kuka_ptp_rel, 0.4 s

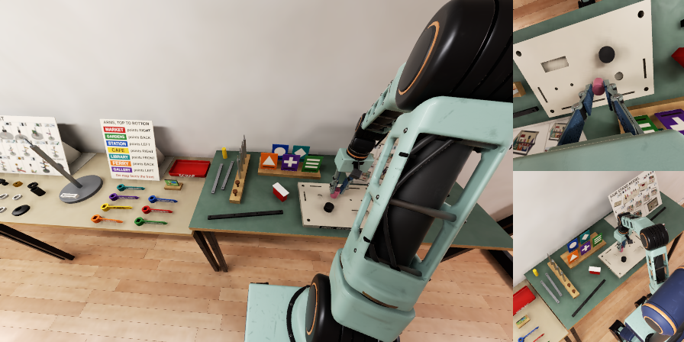R joints 15 23 -7 111 4 47 -23, 449 -158 78, 0 0 -100, 1 100 0, 25. Torso joints 280. Base. Camera 1 140 618, 70 4 -72, 6 -100 0

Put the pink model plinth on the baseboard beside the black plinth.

PTP_REL {A1 0.01, A2 0.58, A3 0.05, A4 -0.65, A5 0.05, A6 0.08, A7 0.03}
GRIP(13.3)
